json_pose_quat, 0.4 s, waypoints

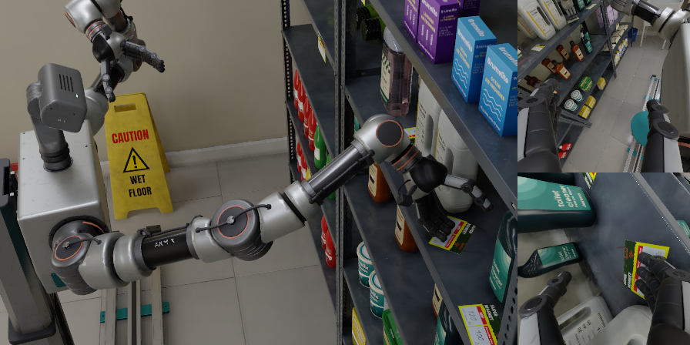R 831 -474 1363, 54 -57 -62, -42 45 -79, 98, tips 0 -59 145, 23 57 146, 0 57 147, -23 57 147. L 267 193 1437, 41 -72 -56, -91 -30 -28, 126, tips 0 76 145, 23 -74 147, 0 -74 147, -23 -74 147. Base. Camera 218 -1418 2306, 17 78 -60, 96 -26 -6
{"right": {"position": [0.831, -0.474, 1.363], "rotation": [0.160, -0.331, 0.836, -0.407], "gripper": 0.098, "thumb": [0.000, -0.059, 0.145], "index": [0.023, 0.057, 0.146], "middle": [0.000, 0.057, 0.147], "ring": [-0.023, 0.057, 0.147]}, "left": {"position": [0.267, 0.193, 1.437], "rotation": [0.163, 0.675, -0.569, 0.441], "gripper": 0.126, "thumb": [0.000, 0.076, 0.145], "index": [0.023, -0.074, 0.147], "middle": [0.000, -0.074, 0.147], "ring": [-0.023, -0.074, 0.147]}, "base": [0.000, 0.000, 0.000]}

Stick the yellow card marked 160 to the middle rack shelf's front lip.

{"right": {"position": [0.829, -0.476, 1.358], "rotation": [0.169, -0.349, 0.828, -0.404], "thumb": [0.000, -0.059, 0.144], "middle": [0.000, 0.057, 0.146], "ring": [-0.023, 0.057, 0.146]}, "left": {"position": [0.266, 0.193, 1.437]}, "base": [0.000, -0.001, -0.001]}
